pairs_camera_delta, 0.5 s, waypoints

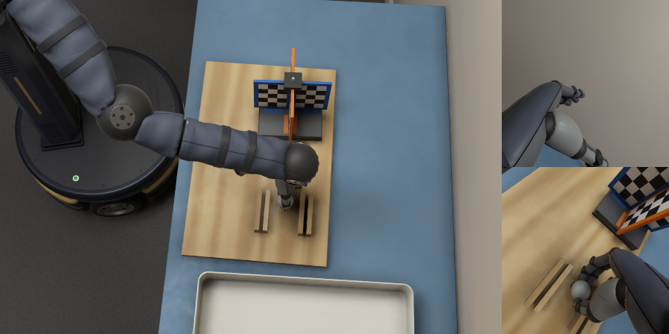R 71 63 1394, 1 72 69, 1 -69 72, 25, tips 15 26 124, 24 66 125, 6 66 125, -10 40 59, -21 39 54. L 41 -643 1346, 59 70 -40, -81 55 -23, 96, tips 15 12 123, 21 -106 124, 4 -106 125, -13 -107 122, -28 -104 102. Camera 1375, -2 -36 -93

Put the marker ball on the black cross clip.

R: position x=+0 y=-11 z=-29 rotation rx=+0.1 ry=+0.0 rz=+0.0 grip=-15 thumb thumb_x=+1 thumb_y=+17 thumb_z=-4 index index_x=-1 index_y=-8 index_z=-2 middle middle_x=+0 middle_y=-7 middle_z=-3 ring ring_x=-1 ring_y=+2 ring_z=-3 little little_x=+0 little_y=+2 little_z=-2 | L: position x=-1 y=+0 z=+0
